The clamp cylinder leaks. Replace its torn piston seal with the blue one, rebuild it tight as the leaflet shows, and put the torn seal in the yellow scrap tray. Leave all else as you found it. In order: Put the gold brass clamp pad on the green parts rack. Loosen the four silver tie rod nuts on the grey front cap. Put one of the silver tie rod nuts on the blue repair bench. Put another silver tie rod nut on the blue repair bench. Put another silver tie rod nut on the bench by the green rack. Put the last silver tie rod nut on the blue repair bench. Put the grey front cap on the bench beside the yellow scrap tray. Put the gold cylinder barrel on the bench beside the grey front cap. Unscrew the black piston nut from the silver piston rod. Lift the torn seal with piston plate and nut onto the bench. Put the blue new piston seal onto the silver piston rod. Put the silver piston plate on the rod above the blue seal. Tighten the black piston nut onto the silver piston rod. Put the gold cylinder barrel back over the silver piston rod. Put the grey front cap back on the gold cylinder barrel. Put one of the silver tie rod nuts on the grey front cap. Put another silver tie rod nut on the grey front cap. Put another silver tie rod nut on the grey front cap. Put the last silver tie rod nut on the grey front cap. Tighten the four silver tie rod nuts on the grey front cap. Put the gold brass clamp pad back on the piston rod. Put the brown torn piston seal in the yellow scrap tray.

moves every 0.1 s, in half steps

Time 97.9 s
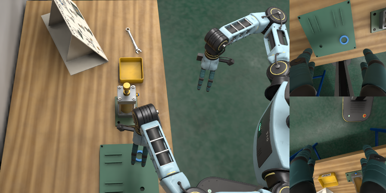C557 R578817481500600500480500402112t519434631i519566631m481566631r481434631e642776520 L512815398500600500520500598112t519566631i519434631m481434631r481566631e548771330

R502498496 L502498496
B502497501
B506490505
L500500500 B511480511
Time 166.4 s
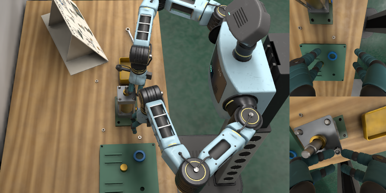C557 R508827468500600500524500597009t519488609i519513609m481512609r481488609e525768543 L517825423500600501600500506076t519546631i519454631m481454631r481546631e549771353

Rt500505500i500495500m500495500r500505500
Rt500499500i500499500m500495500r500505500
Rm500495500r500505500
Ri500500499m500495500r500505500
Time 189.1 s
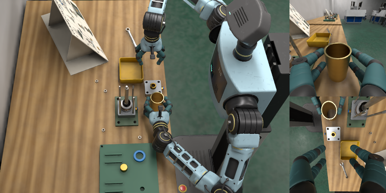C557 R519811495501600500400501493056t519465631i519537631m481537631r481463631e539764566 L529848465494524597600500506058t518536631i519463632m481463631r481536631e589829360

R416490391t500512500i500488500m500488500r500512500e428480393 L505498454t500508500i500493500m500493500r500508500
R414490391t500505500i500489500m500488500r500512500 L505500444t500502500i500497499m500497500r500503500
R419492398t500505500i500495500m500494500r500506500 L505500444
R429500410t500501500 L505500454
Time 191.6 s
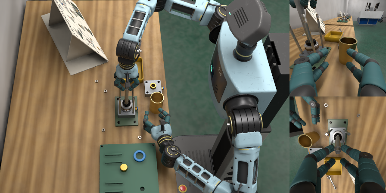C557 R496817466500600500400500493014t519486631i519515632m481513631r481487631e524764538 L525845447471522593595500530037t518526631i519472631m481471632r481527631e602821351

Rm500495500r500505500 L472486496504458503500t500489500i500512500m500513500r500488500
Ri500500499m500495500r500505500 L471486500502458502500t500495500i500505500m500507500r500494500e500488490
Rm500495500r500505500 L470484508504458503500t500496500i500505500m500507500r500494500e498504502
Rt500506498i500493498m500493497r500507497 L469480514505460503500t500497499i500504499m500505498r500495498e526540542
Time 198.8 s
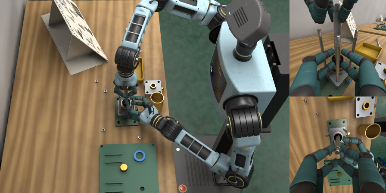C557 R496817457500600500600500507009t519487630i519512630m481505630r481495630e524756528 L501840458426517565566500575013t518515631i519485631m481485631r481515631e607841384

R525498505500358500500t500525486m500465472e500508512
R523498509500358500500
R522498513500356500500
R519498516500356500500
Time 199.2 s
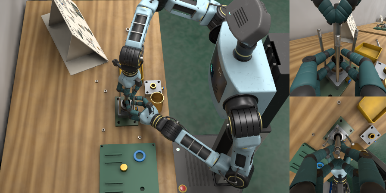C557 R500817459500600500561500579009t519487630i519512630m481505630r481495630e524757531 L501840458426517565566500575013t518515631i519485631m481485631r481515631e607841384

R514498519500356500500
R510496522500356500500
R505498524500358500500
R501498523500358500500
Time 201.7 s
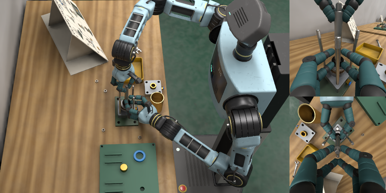C557 R493817465500600500433501426009t519487630i519512630m481505630r481495630e523767535 L500840459426518565566500575013t518515631i519485631m481484631r481516631e606841385

hold
hold
R504496503498522500500e502490502 Lm500502500
R505496505498550500500
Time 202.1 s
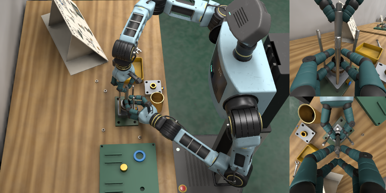C557 R493817465500600500431500428009t519487630i519512630m481505630r481495630e523766535 L500840458426518565566500575013t518515631i519485631m481484631r481516632e606841385

R511496508498590500500 Lr500498499
R516496509500620500500
R521496508500640500500
R525496505500648500500 Lm500504499
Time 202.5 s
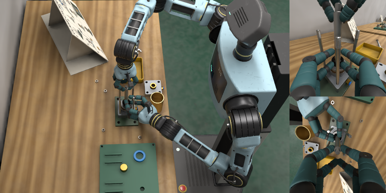C557 R495817466500600500402500481009t519487630i519512630m481505630r481495630e524765537 L500840458426518565566500575013t518515631i519485631m481483632r481514631e606841385

R526496501500650500500
R525494497500650500500i501462471e504482501
R522496492500650502500i501462471
R519496486500650502500i501462471 Lm500505498
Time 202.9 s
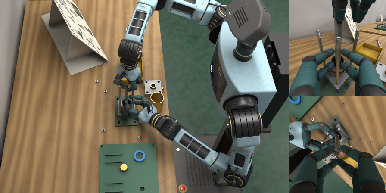C557 R499817466500600500423500563009t519487630i519512630m481505630r481495630e524762538 L500840459426518565566500575013t518515631i519485631m481484632r481514631e606841385

R518496483498650502500i501462471
R514496480498650500500i501462471 Lr500500501
R508496479500648500500i501462471
R502496478500648500500i501462471e499480475 Lm500505499r500499500
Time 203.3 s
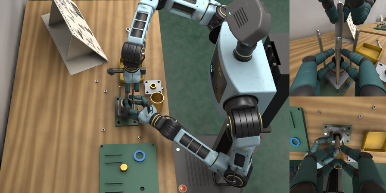C557 R501817462500600500499500600009t519487630i519512630m481505630r481495630e524761535 L500839459426518565566500575013t518515631i519485631m481485631r481516631e606841385

R498496479500650500500i501462471e499478473 L499500504
R494496480500650502500i501462471e499480473 Lm500504499
R489496483500650500500i501462471e501482476
R485496485500650500500i501462471
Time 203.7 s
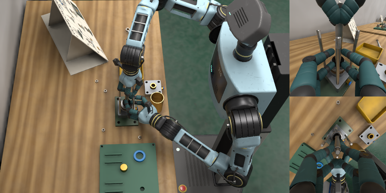C557 R500817459500600500577500564009t519487630i519512630m481505630r481495630e524757531 L500839458426518565566500575013t518515631i519485631m481485631r481516631e606841385

R482496490500650500500i501462471
R481494494500650500500i501462471 Lr500498500
R479496502502650500500i501462471
R480496506500650500500i501462471 Lr500497500
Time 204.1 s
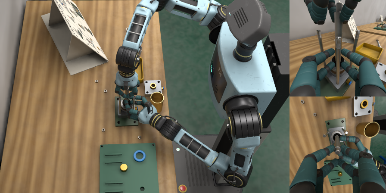C557 R496817457500600500598500482009t519487630i519512630m481505630r481495630e524755528 L500839458426518565566500575013t518515631i519485631m481485631r481516631e606841385

R482496510500650500500i501462471
R483494515500648500500i501462471
R485496521500648500500i501462471e508476502
R489494524500642500500i501462471 L499500504m500504499
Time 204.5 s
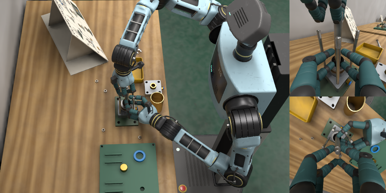C557 R493817459500600500549500413009t519487630i519512630m481505630r481495630e525752528 L500839458426518565566500575013t518515631i519485631m481485631r481515631e606841385

R494496521500602500500i501462471 L506500501
R500494512500546500500i501462471 L511500496r500497499
R502496500500472500500i501462471
R506496491500412500500t499520491i502467478m500471479r500529479 L507498497r500499499
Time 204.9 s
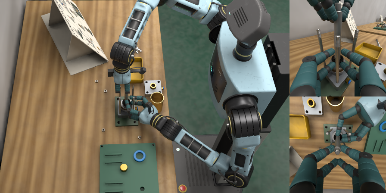C557 R492817461500600500513500401009t519487630i519512630m481505630r481495630e526750529 L501840458426518565566500575013t518515631i519485631m481487630r481513631e607841384

R509496486500374500500t499518492i502469480m500473481r500527481 Lm500499500r500501500
R514496482500360500500t500521490i502466476m500470478r500531477 Lm500497500r500502500
R518496483502358500500t500524487i501463472m500467474r500534473 Lm500497501r500502501
R521498486502356500500t500525486i501462470m500465472r500535471
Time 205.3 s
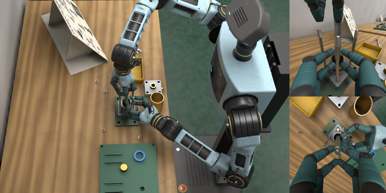C557 R493817459500600500578500438009t518487631i519512630m481505630r481495630e525753528 L501839458426517565566500575013t518515631i519485631m481486631r481514631e607841384

R522496490500356500500i501462470
R524496495500356500500i501462471
R525496499500358500500i501462471e498510508
R526496503500358500500e500506510
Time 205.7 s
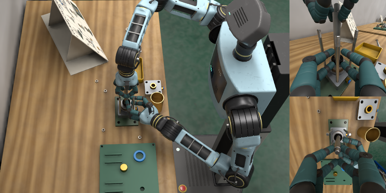C557 R496817457500600499600500507009t518487630i519512630m481505630r481495630e524756529 L501839458426517565566500575013t518515631i519485631m481485631r481515631e607841384

R525496509502358500500
R522496513502356500500
R519496516500356500500
R514498519500356500500
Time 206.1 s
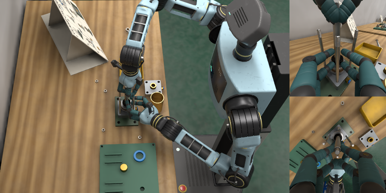C557 R500817459500600500552500585009t518487630i519512630m481505630r481495630e524758532 L501839458426517565566500575013t518515631i519485631m481485631r481515631e607841384

R510496522500358500500
R507498524500358500500
R501496525500358500500
R497496524500356500500
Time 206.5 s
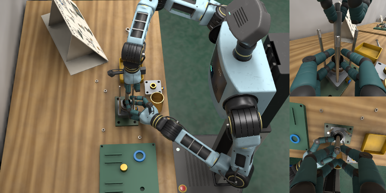C557 R501817462500600500482500598009t518487630i519512630m481505630r481495630e524761536 L501839458426517565566500575013t518515631i519485631m481485631r481515631e607841384

R492496521500356502500e502508513
R488498518500356502500
R485496513500358502500
R482496510500358500500
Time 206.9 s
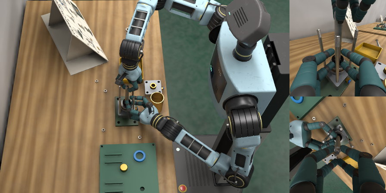C557 R499817466500600500414500552009t518487630i519512630m481505630r481495630e524763538 L501839458426517565566500575013t518515631i519485631m481485631r481515631e607841384

R480496506500356500500
R479498502500356500500
R479496494500356502500 L500498502
R480496490500364502500 L497498505
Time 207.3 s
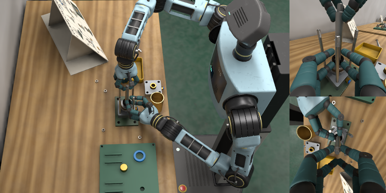C557 R495817466501600500408501460009t518487630i519512630m481505630r481495630e524766537 L501839458426517565566500575013t518515631i519485631m481485631r481515631e607841384

R486496491500404502500e497498485 L494498507
R495496495500448500500 L494500507
hold
hold
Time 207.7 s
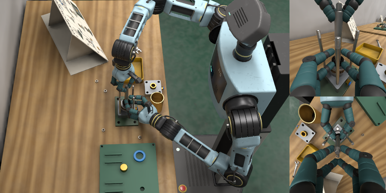C557 R493817465500600500433500426009t518487630i519512630m481505630r481495630e523766535 L500839459426517565566500575013t518515631i519485631m481485631r481516632e606841385

Lr500499499
hold
Lr500498499
R502496500500504502500
R504496503500524502500 L499498504
R507496506500550500500
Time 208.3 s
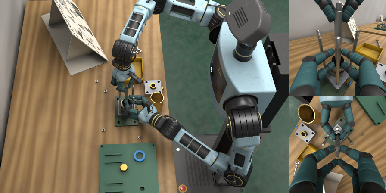C557 R493817465500600500431500428009t518487630i519512630m481505630r481495630e523765535 L500839459426518565566500575013t518515631i519485631m481484631r481516631e606842385

R513496509498588500500 Lr500498500
R516496510498620500500 Lr500498500
R521498508498640500500 Lm500502499
R524498505500648500500
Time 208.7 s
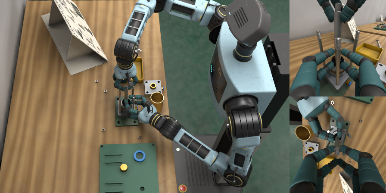C557 R495817466500600500402500481009t518487630i519512630m481505630r481495630e524765537 L500839459426518565566500575013t518515631i519485631m481483632r481514630e606842386

R526498501500650500500 Lm500503499r500499501
R525496497500650500500e504482503 Lm500504499
R524496491500650500500 Lr500500501
R521496486500650500500 Lm500504499
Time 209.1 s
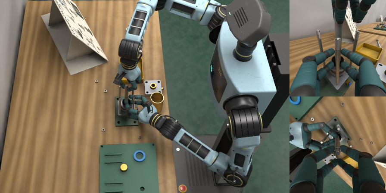C557 R498817466500600500416500555009t518487630i519512630m481505630r481495630e524763538 L500839459426518565566500575013t518515631i519485631m481483631r481515631e606841385

R518498483500650500500 Lm500504499
R514496480500648502500
R508496479500648502500 Lm500504499
R504496478500648502500e501478478
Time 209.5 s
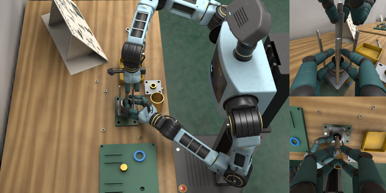C557 R501817462500600500499500600009t518487630i519512630m481505630r481495630e524761535 L500839459426518565566500575013t518515631i519485631m481484631r481516631e606841385

R498496479500650500500 Lm500504499
R494496480500650500500 Lr500498500
R487496483500650500500
R485496485500650502500
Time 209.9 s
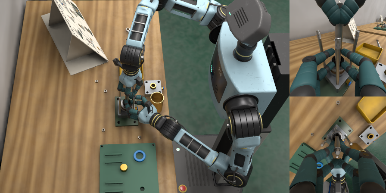C557 R500817459500600500576500565009t518487630i519512630m481505630r481495630e524758531 L500839458426518565566500575013t518515631i519485631m481485631r481516631e606841385

R482496490500650502500
R481496494500650500500
R480496500500650500500e504480482 Lm500504499r500497499
R478496506500650500500
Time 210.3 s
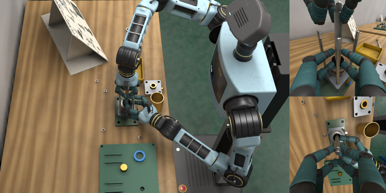C557 R496817457500600500598500482009t518487630i519512630m481505630r481495630e524755528 L500839458426518565566500575013t518515631i519485631m481485631r481516631e606841385

R480496510500650500500
R483496515500650500500
R485496521500650500500
R488496526500642500500
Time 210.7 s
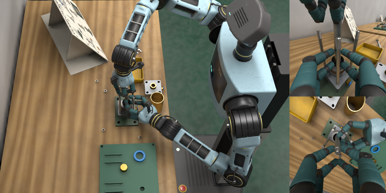C557 R493817459500600500549500413009t518487630i519512630m481505630r481495630e525752528 L500839458426518565566500575013t518515631i519485631m481484631r481515631e606841385

R494496521500602500500t501525487i499462471 L506500501m500505498r500498500
R500496512500546500500i499462471 L511500496
R502496498500470500500i499462471 L511500494m500506498
R506496491500412500500t501520491i498467478m500471479r500529479
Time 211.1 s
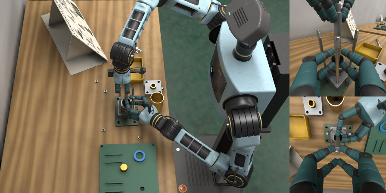C557 R492817461500600500513500401009t518487630i519512630m481505630r481495630e526751529 L501839458426518565566500575013t518515631i519485631m481488630r481513631e607841384

R509496486500374500500t501514494i498474484m500478486r500522486 Lm500499501r500501500
R511496484500360500500t500517492i498471481m500474483r500526483 Lm500497501
R518496483500356500500t500521490i498468478m500471479r500529479e493516493 Lm500496501r500502500
R521496486500356500500t500523488i499465474m500468475r500532475e495512495
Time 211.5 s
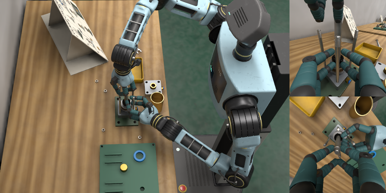C557 R493817459500600500572500430010t519486631i519512630m481505630r481495630e525754528 L501839458426517565566500575013t518515631i519485631m481487630r481514631e607841384

R524496491500358500500t500526486i499462471m500465472r500535471e496510499
R524496495500358500500i499462471
R525496499500358500500i499462471
R526498503500356500500i499462471
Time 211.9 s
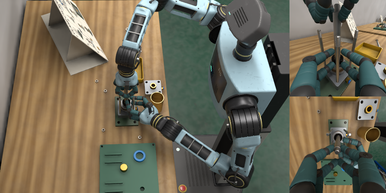C557 R497817457500600500598500517009t519487631i519512630m481505630r481495630e524756529 L501839458426517565566500575013t518515631i519485631m481485631r481515631e607841384

R525496509500356500500
R522496513502356500500
R519496518502358500500
R516496520502358500500
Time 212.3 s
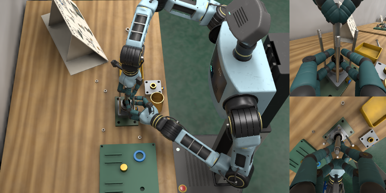C557 R500817459500600500552500585009t519487631i519512630m481505630r481495630e524759532 L501839458426517565566500575013t518515631i519485631m481485631r481515631e607841384

R510498522500358500500e502510521
R505498524500356500500
R501496525500356500500
R498496522500356500500
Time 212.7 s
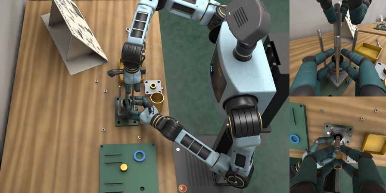C557 R501817463500600500471500596009t519487631i519512630m481505630r481495630e524761536 L501839458426517565566500575013t518515631i519485631m481485631r481515631e607841384

R492496521500358500500
R488496518500358502500
R485496515500358502500
R483496511500356502500e500506502
